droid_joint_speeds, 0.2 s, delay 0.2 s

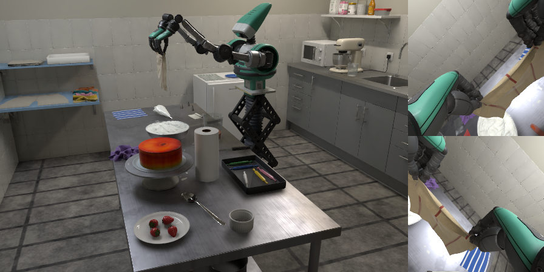R joints 99 -1 -26 39 31 -94 6, 653 -74 1338, -1 0 -100, 97 26 -1, 0, tips 15 41 124, 23 52 126, 3 47 125, -12 47 122, -28 49 109. L joints 97 2 -21 42 28 -96 2, 655 114 1339, 0 0 -100, -97 26 0, 0, tips 13 -41 125, 22 -50 125, 4 -51 125, -12 -47 122, -28 -49 109. Torso joints 354. Base. Camera 1133 2269 1594, -30 -89 -34, -95 33 -1

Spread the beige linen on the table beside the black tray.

[0.01, -0.01, 0.00, -0.04, 0.00, 0.02, -0.01, 1.00, 0.000, 0.000, 0.000, 0.000, 0.000, 0.000, 0.000, 0.000, 0.000, 0.000, 0.000, 0.000, 0.000, 0.000, 0.000, 0.01, 0.00, 0.00, -0.03, 0.00, 0.02, -0.01, 1.00, 0.000, 0.000, 0.000, 0.000, 0.000, 0.000, 0.000, 0.000, 0.000, 0.000, 0.000, 0.000, 0.000, 0.000, 0.000, 0.000, -0.016, 0.175, -0.01]
